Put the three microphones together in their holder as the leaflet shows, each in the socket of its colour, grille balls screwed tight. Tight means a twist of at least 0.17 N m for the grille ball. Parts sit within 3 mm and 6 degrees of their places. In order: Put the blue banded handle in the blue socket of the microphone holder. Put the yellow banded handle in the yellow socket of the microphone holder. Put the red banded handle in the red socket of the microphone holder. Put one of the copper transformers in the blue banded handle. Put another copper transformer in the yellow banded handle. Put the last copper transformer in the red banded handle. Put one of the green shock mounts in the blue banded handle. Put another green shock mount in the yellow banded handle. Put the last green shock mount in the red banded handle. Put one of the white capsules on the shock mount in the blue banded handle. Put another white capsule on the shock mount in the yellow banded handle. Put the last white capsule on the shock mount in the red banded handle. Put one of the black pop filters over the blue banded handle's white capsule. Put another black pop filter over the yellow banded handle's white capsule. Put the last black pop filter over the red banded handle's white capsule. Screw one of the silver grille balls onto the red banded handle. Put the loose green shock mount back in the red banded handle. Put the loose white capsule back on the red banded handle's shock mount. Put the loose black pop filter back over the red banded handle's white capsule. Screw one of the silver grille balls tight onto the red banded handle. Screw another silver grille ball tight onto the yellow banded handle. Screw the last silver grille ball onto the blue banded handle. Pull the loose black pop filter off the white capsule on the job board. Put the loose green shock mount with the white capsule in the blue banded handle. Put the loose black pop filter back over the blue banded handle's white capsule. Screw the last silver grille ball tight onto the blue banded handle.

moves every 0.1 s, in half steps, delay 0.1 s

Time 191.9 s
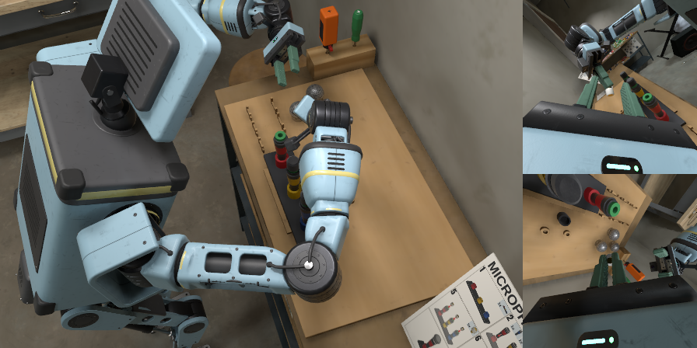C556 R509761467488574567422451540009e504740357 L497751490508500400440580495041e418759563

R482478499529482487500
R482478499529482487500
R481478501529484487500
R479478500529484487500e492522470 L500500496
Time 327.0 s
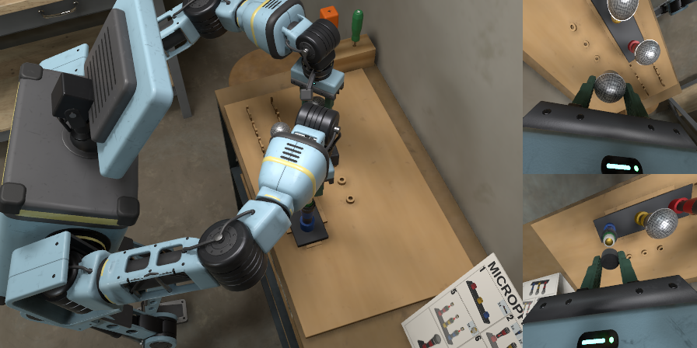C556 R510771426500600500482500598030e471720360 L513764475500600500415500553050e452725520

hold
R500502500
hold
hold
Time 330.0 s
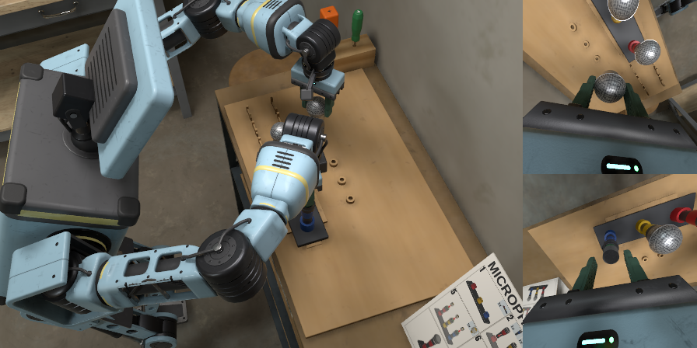C556 R503774423507600503478498598049e469718348 L513764475500600500415500553050e452725520

R465504475517482471500
R474512481517482471500
R481518485517484471500
R486524488517484473500
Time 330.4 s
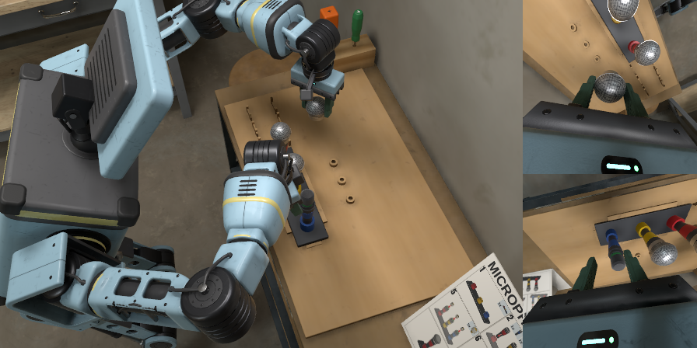C556 R496775418528595517465493593049e464719332 L513764475500600500415500553050e452725520

R490528491515482473500e485518447 L501500496
R496530493516482471500 L504498476500502500500
R497532495517482471500 L506498452500504500500
R499536496517482471500 L508498426500508500500
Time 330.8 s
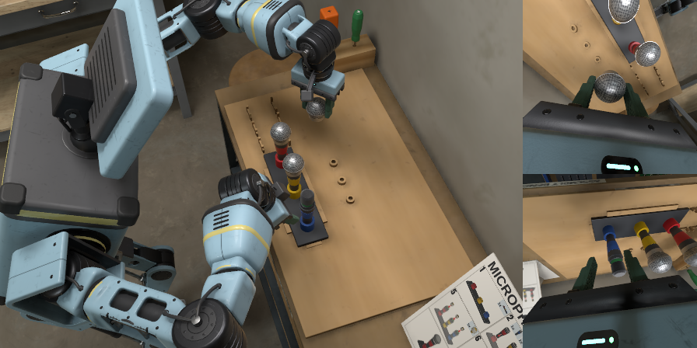C556 R495782416544584533451492587049e461725322 L513764472500600500416500554050e453724516

R500534498517484471500 L511498408500510500500
R500534500517484471500 L511498400500510500500
R500532500516482471500 L507500399500510500500
R502532500516482471500 L494504400500508498500
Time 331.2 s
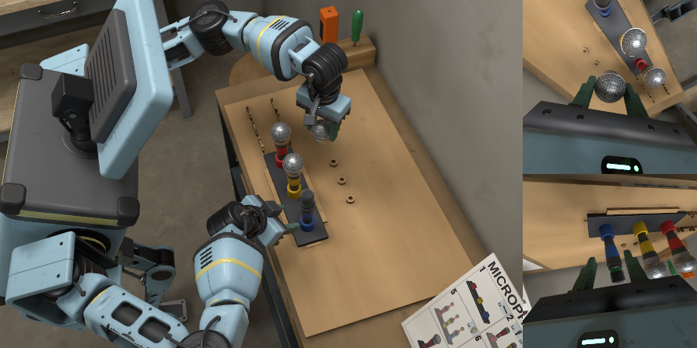C556 R495789416556567548439494579049e459738313 L515764452499600500420499560050e458724498

R506532501517484473500 L481510404500506498500
R513534505514486477500e487558478 L471514418
R517532506511490480500e491550487 L469518436
R515524506508494485500e495534495 L478516464
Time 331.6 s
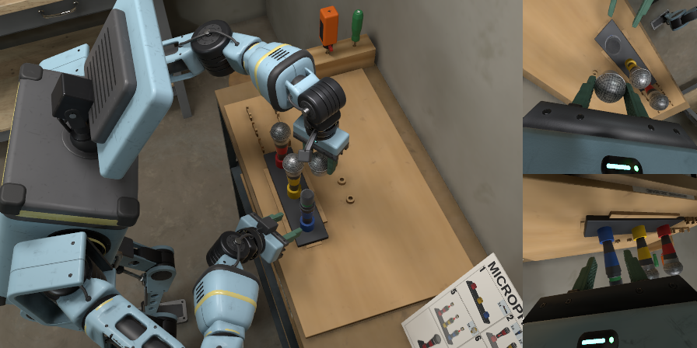C556 R497797416561551561430498571049e456751309 L510766432500600501422500563050e459725487

R510514502504496493500e496522499 L491510485
R506508501e498512500 L497506495
R504504501e500504500
hold
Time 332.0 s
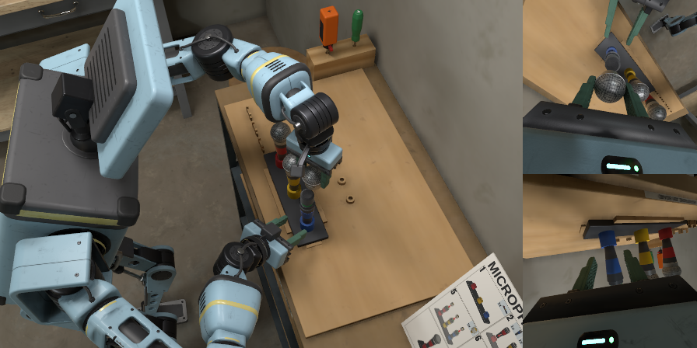C556 R499800417562546564428500569049e456754308 L508768429500600500422500563050e459726487

hold
L500500500
hold
R501500502500500498493 L498502500
R511504513 L490504489
R523510524 L484508482
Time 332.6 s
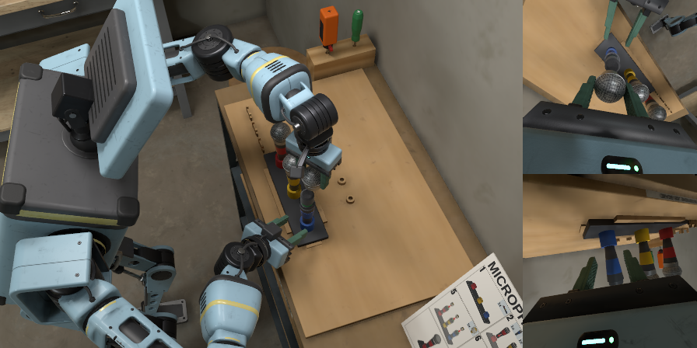C556 R500800418562545564428501570042e457755309 L507769428500600500422500563050e459726487

R530510530 L484512482
R530506530 L487514486
R526502527 L494514492
R521500524 L499512498
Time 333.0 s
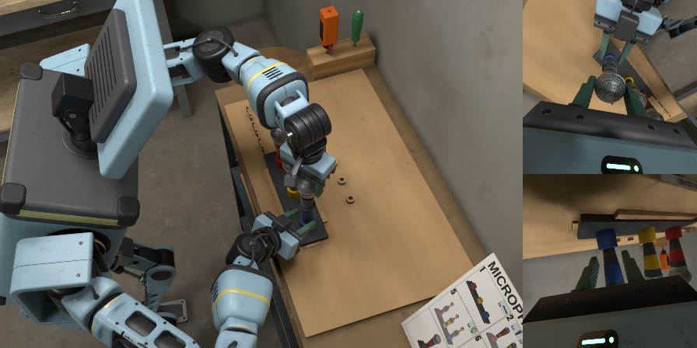C556 R506801424562545564428501570042e461756316 L505772425500600501422500563050e459727486

R511500513e511492515 L500512500
R503500503 L500514500
L500522500
L500530500
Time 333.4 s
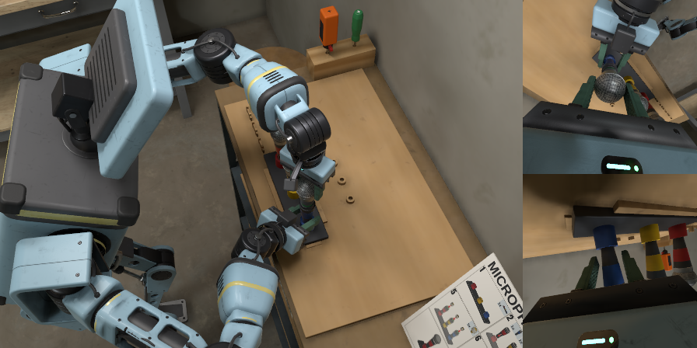C556 R508801426562545564428501569042e463755318 L505775425500600501422500563050e460729487

L500530500
L500528500
R500500500 L500526500
L500520500
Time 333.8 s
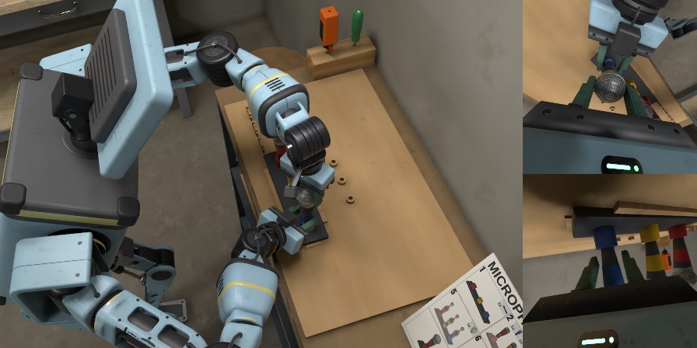C556 R508801426562545564428501570042e463755318 L505782425500600501422500563050e460732487

L500510500
hold
hold
R500500500500500500491
hold
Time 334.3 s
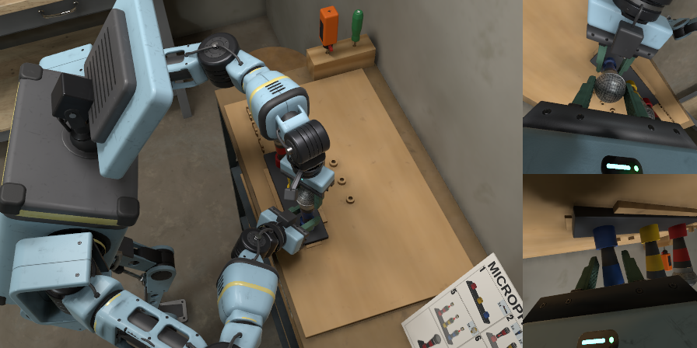C556 R508801426562545564428501570039e463755318 L505783425500600501422500563050e460733488

hold
hold
R502500500500500500467
hold
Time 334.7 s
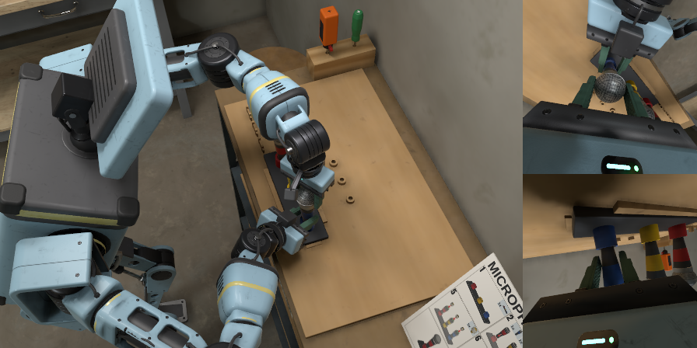C556 R508801426562545564428501570028e463755318 L505783425500600501422500563050e460733488

hold
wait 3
L500502500500534500500e500498500
L500502500500566502500
L500502500500580502500
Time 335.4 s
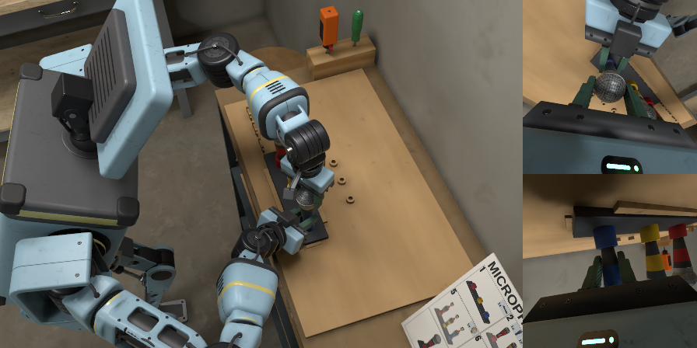C556 R508801426562545564428501570027e463755318 L505783425500600500434500575050e460733488

L500502500500584500500
L498502500500586500500
L500504500500586500500
L500504500500586502500
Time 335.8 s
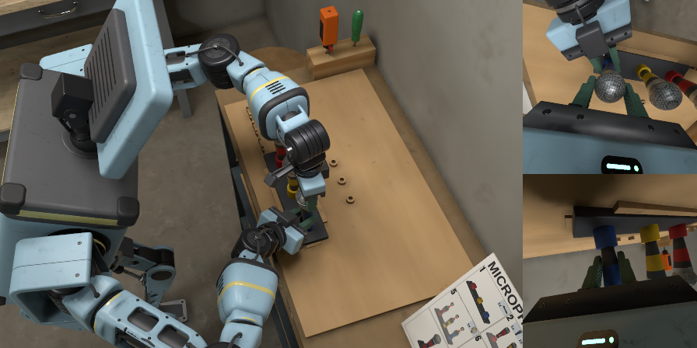C556 R508801426562545564428501570027e463755318 L505783425500600500491500600050e461734488

L500504500500584502500
L498504500500586500500
L498504500500582500500
L498504500500566502500
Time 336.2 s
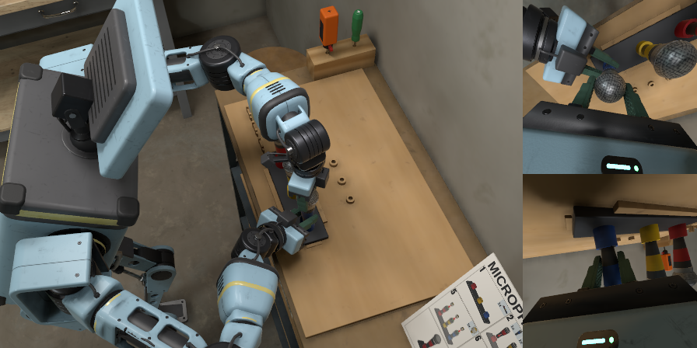C556 R508801426562545564428501570027e463755318 L505783425501600500552500585050e461735488

L500504500500546502514
L498504500500526502512
hold
hold
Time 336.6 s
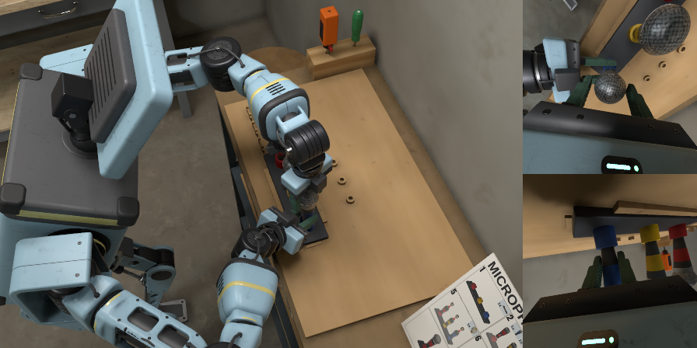C556 R508801426562546564428500569027e463755318 L504783425500600500575500567062e461736488

R500500500500500500500 L502498500500496500500
L502500500500484498500
L500500500500466498500
L500500500500436498500e498486500
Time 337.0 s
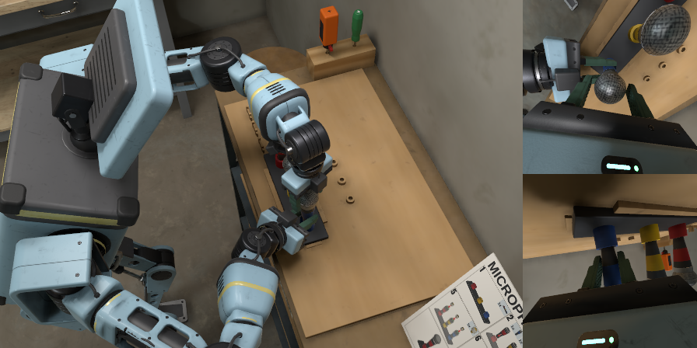C556 R508801426562546564428500569027e463755318 L505783425500600500569500573062e461736488

L500498500500410500500
L498498500500398500500
L500500500498396500500
L500500500499396498500
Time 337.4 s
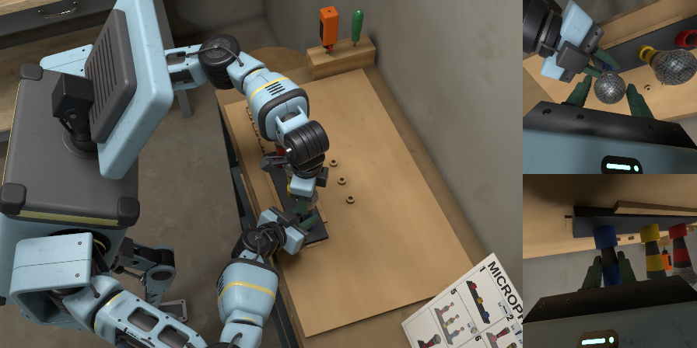C556 R508801426562546564428500569027e463755318 L504783425501600501508499600062e461734488

L500500500498394500500
L500500500498396500500
L500500500498396500500
L500500500498396500500
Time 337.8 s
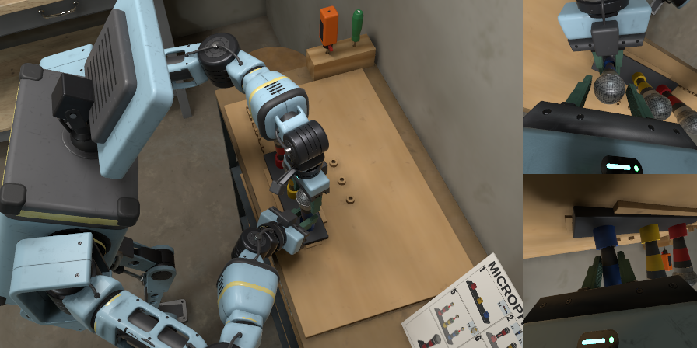C556 R508801426562546564428500569027e463755318 L504783425501600500435500576062e460732488

L500500500500396500500
L500500500500396500500e499486498
L500500500498396500500
L500498500498396500500
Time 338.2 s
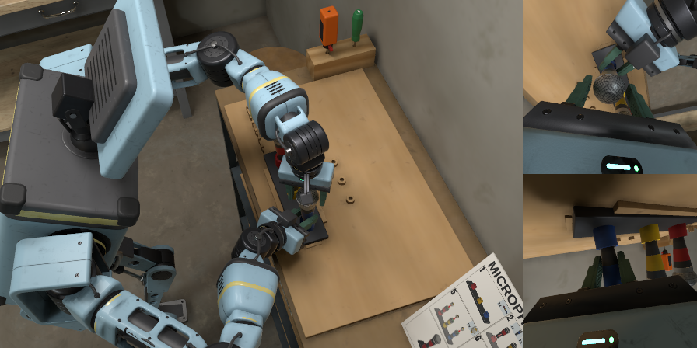C556 R508801426562546564428500569027e463755318 L504783424501600501400501507062e460730488

L500500502500396500500
L500500500499394498500
L502500500499396498500
L502500500498396500500
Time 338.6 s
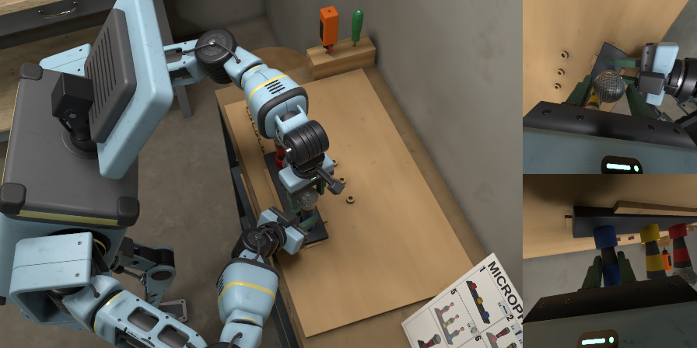C556 R508801426562546564428500569027e463755318 L504783425501600500425501434062e459728488

L500500500498396500500e498484493
L498500500500396500500
L498498500500396500500
L500498500498396500500
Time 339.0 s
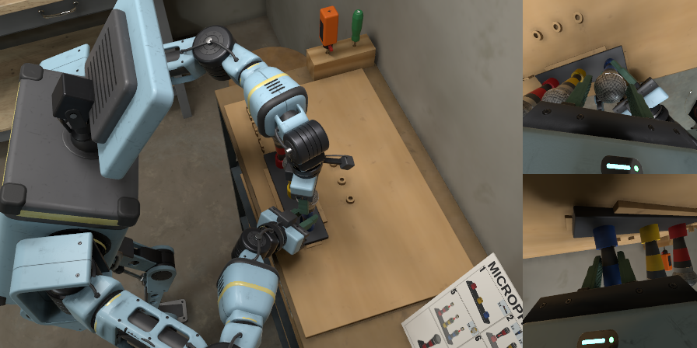C556 R508801426562545564428500569027e463755318 L504783425501600501494501400062e459726487

L502500500498396500500
L500500500498396500500
L500500500500396500500
L500500500500396500500e494482492
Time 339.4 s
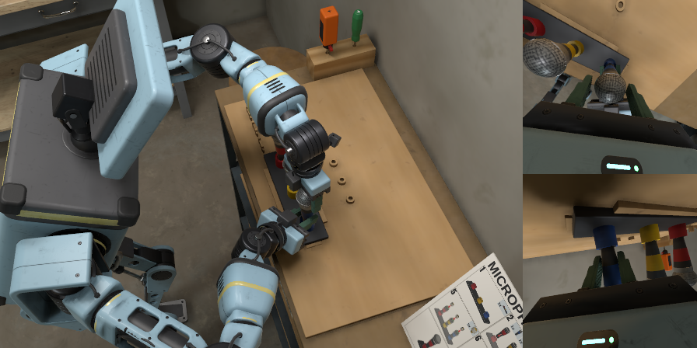C556 R508801426562546564428500569027e463755318 L504783425501600500567500426062e458723486

L500498498498396500500
L500498500498396500500
L500500502500398500500
L500500500500416500500
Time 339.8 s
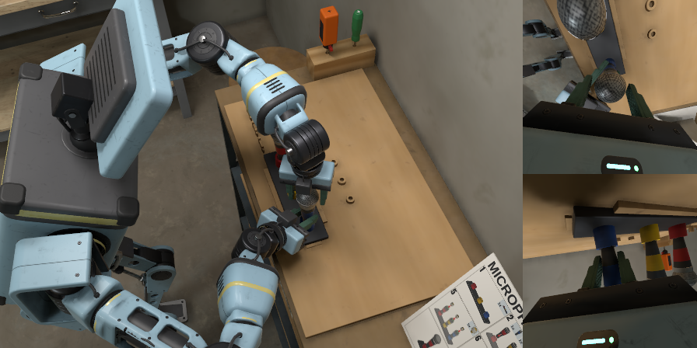C556 R508801426562546564428500569027e463755318 L504783425501600500600500495062e457719484

L500500500498440500500
L500500500500470498500
L500500500500490500500
hold
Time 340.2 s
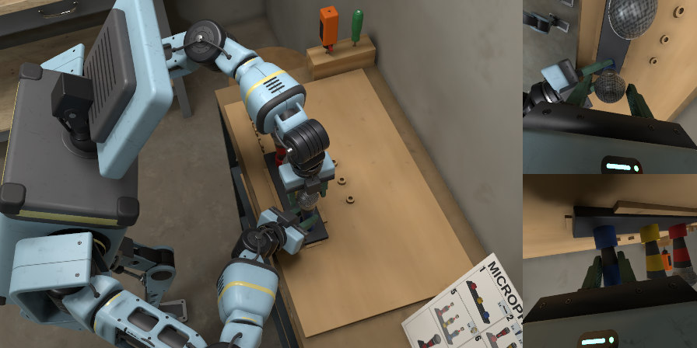C556 R508801426562546564428500570027e463755318 L504783425501600501595499532062e456718484

L500500500500500500460
L500500500500502500460
L500500500500502500460
L500500500500500500490
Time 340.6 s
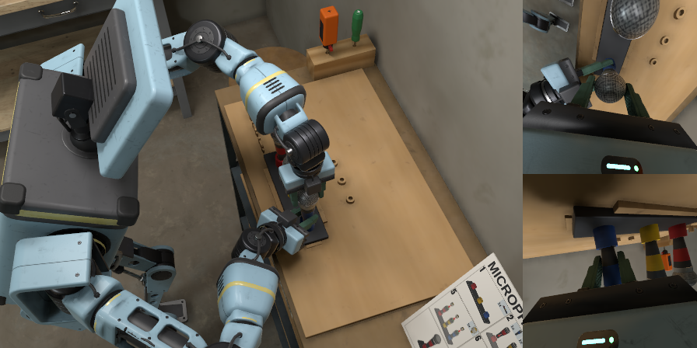C556 R508801426562546564428500570027e463755318 L505783425501600501595499532049e456718484

L500500500500500500490
L500500500500500500490
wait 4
L500500500500534500500
L500500500502568500500
L500500500502588500500
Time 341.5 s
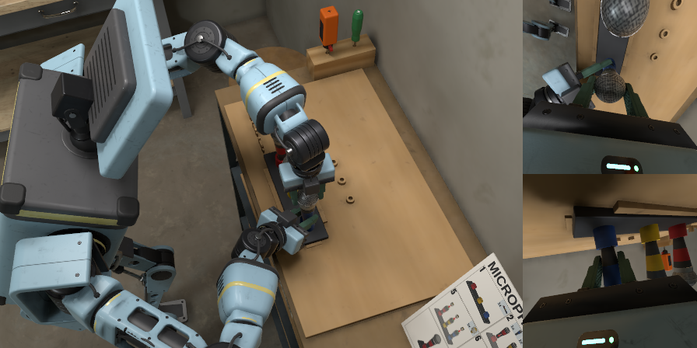C556 R508801426562545564428500570027e463755318 L505783425501600501600499508049e457719484

L498500500501598502500
L498500501501600502500
L498500501501602502500
L498500501501602502500e503510503
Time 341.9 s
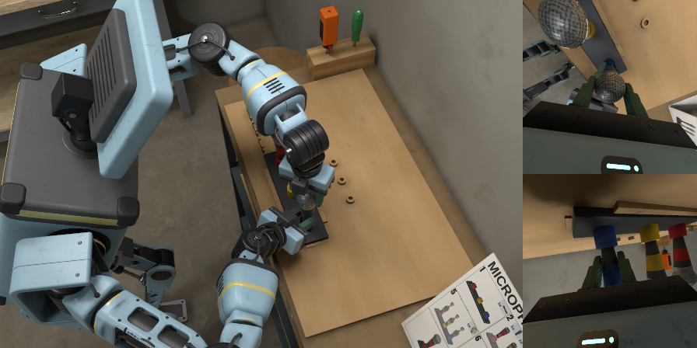C556 R508801426562545564428500569027e463755318 L505783425501600500578499437049e458723486

L498500500501602502500
L498500500504602501500
L500500502504602501500
L500502502504602501500
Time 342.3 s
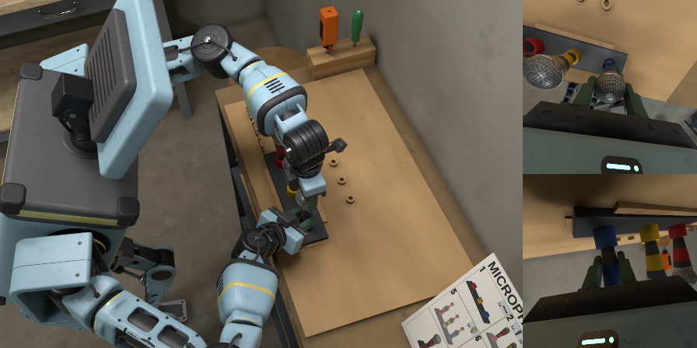C556 R508801426562545564428500569027e463755318 L504783424501600500512500401049e459725487

L500502502502602500500
L500502502502602500500
L500502502504602501500
L500502502504604499500
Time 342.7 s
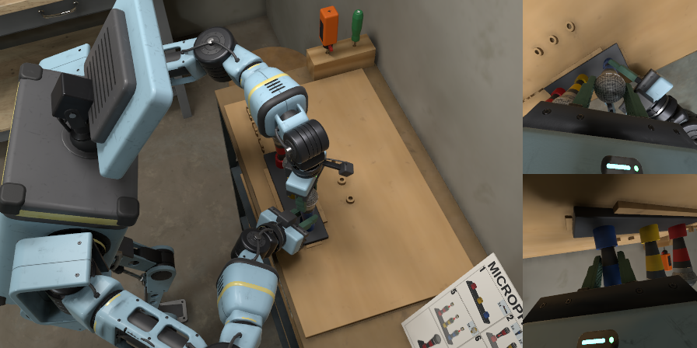C556 R508801426562545564428501569027e463755318 L504783424500600500439500421049e459729487

L501502502502602499500
L501502502502602499500
L501502502502602499500e498504500
L502502500502602499500
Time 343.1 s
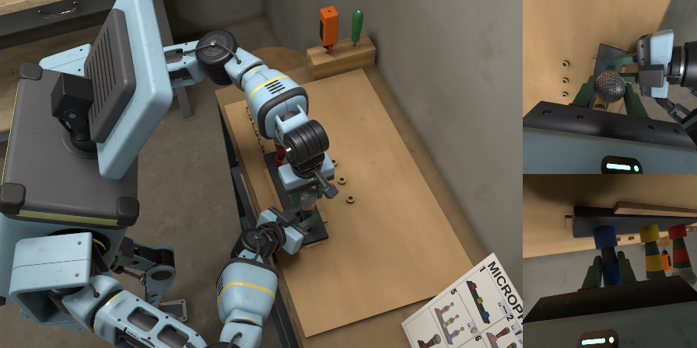C556 R508801426562546564428501569027e463755318 L504783425500600500401500486049e460730488

L502502500502602500500
L502502500500602500500
L500502500500604500500
L500502500500604500500
